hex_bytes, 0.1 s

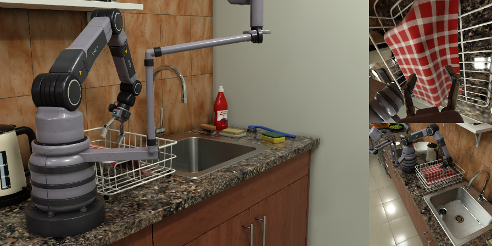R -260 343 1479, -33 87 -38, 55 50 67, 65. Camera 1381, 0 19 98, 100 2 0

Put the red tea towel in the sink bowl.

7E78068778008008004A2
